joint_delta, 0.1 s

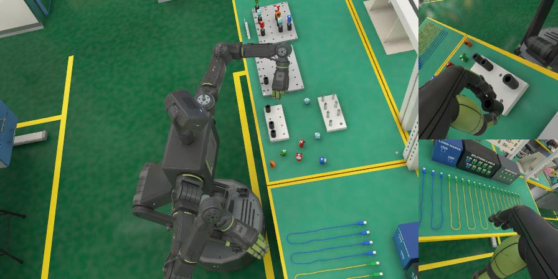R joints 143 81 -85 116 -88 115 -131, 317 -401 332, 0 0 -100, 94 -34 0, 96, tips 15 -12 123, 21 106 124, 4 106 125, -13 107 122, -28 104 102. L joints 81 86 -75 93 127 -96 -87, 345 417 92, 0 0 -100, 14 99 0, 17, tips 15 -32 124, 24 -64 125, 6 -63 125, -10 -42 56, -22 -41 51. Torso joints 280. Camera 519 -871 1750, -24 51 -83, 97 15 -19

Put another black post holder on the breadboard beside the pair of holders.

L489501506404487520512485t501482493i498511496m500508497r500499500l500500500
